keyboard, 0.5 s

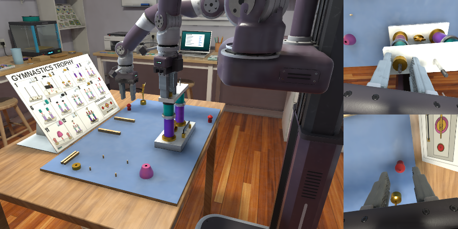R -207 395 1108, 0 100 0, -94 0 34, 42. L -11 264 785, 0 100 0, 55 0 83, 35. Base. Camera 471, 0 40 92, 100 0 0

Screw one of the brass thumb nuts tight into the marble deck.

L> q21
